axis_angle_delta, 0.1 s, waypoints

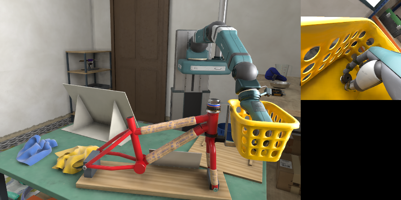R 837 24 935, 0 0 -100, 100 1 0, 4, tips 4 32 125, 25 58 126, 7 44 70. Base. Camera 1439 -322 1234, -97 2 -26, 2 100 2

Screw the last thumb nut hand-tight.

position: 0.0 -0.1 0.1; rotation: -0.69 -0.01 0.72 0.5; gripper: 0.0; thumb: 1.3 1.1 -0.3; index: -0.5 -1.0 -0.5; middle: 0.0 0.0 -0.1
base: 0.0 0.0 0.0
